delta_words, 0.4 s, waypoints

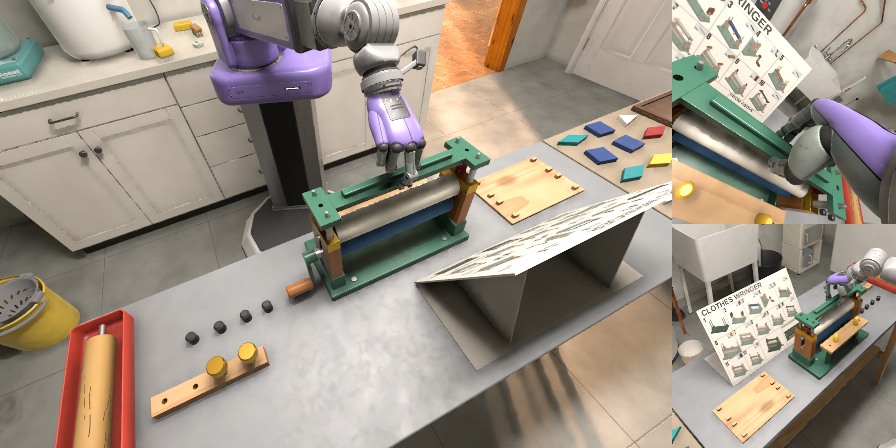R 85 355 411, -5 100 -6, 37 -3 -93, 30, tips 15 24 122, 23 68 124, 7 70 123, -8 28 64, -17 31 56. Base. Camera 586, -6 76 65, 100 7 0

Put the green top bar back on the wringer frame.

R down 3 tipaway 0 close 15t504530489i498481495m499488496r500500499l501500502
